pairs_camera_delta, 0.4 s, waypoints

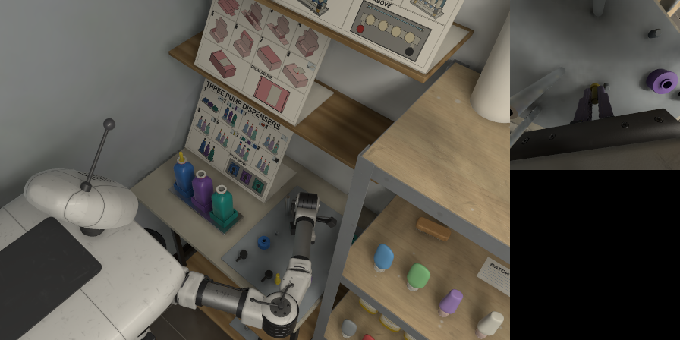R 157 241 1584, 0 63 78, 14 77 -62, 12. Base. Camera 1423, -1 -63 -78

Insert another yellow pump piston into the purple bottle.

position x=-1 y=-6 z=-7 rotation rx=+0.1 ry=+0.1 rz=-0.2 grip=-12 | base forward=+0 left=+0 turn_left=+0.0
